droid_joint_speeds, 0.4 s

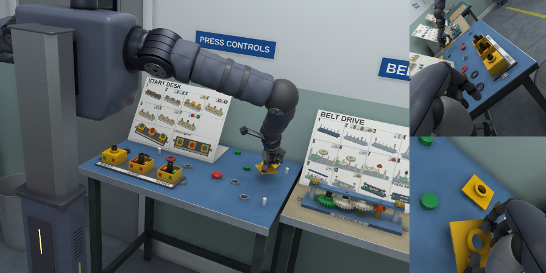R joints 45 73 -84 85 43 -21 50, 500 -479 43, 0 0 -100, 100 -7 0, 17, tips 17 26 107, 17 71 107, 6 44 63, -10 42 56, -22 42 51. L joints 31 72 -47 86 128 -81 -102, 399 359 171, -5 -26 -97, 16 95 -26, 19, tips 15 -23 125, 15 -70 125, 6 -43 74, -10 -41 66, -22 -39 59. Torso joints 790. Camera -843 -676 700, 88 30 -38, 36 -93 8

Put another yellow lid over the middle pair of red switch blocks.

[-0.04, 0.26, 0.05, 0.64, -0.19, -0.13, 0.00, 0.98, 0.000, 0.000, 0.000, 0.000, 0.000, 0.000, 0.000, 0.000, 0.000, 0.000, 0.000, 0.000, 0.000, 0.000, 0.000, 0.01, -0.01, 0.00, -0.01, 0.00, 0.00, 0.00, 0.80, 0.000, 0.000, 0.000, 0.000, 0.000, 0.000, 0.000, 0.000, 0.000, 0.000, 0.000, 0.000, 0.000, 0.000, 0.000, 0.000]
